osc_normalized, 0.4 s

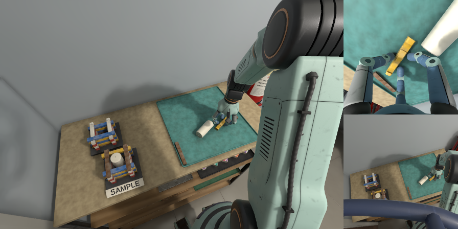R 379 -223 918, 0 0 -100, 92 40 0, 34, tips 0 -25 147, 21 13 146, -22 12 146. Base. Head -22 51. Camera 43 182 1533, 59 -23 -77, -37 -93 0

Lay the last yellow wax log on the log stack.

[0.001, -0.001, -0.008, 0.000, 0.000, 0.000, 0.65, 0.000, 0.032, 0.000, -0.028, -0.019, -0.003, 0.027, -0.013, -0.003, 0.000, 0.000, 0.000, 0.000, 0.000]
